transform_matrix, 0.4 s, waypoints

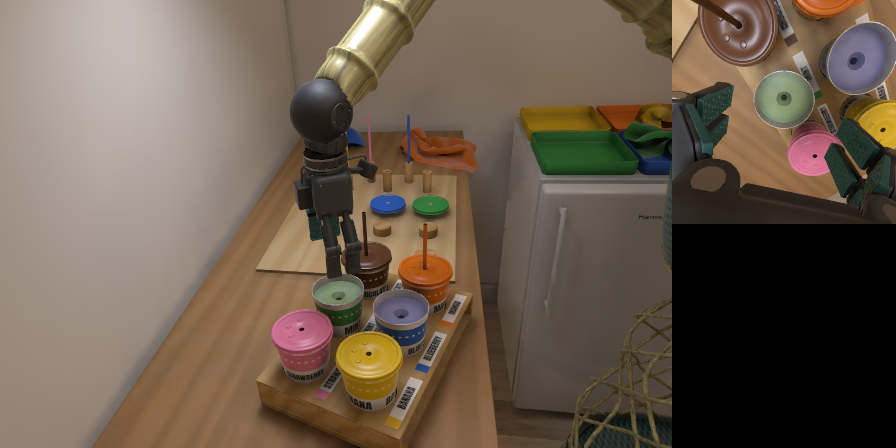R 741 207 1004, 1 0 -100, -47 88 0, 104. Camera 555 854 1438, 23 -84 -49, -97 -22 -8
matrix: -0.884 -0.468 0.006 0.741 -0.468 0.884 0.002 0.207 -0.006 -0.001 -1.000 1.004; gripper: 0.104

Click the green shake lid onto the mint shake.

matrix: -0.884 -0.468 0.003 0.730 -0.468 0.884 0.000 0.166 -0.002 -0.002 -1.000 1.068
